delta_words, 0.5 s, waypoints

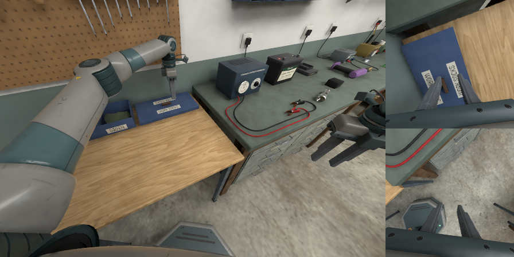R 445 388 223, 0 100 0, 92 0 -40, 42. L -119 421 679, 0 100 0, 24 0 -97, 46. Base. Head 6 46. Camera 530, 0 73 69, 100 0 0

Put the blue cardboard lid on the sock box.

R right 0 L left 54 down 28 away 18 ccw 12 B500500500
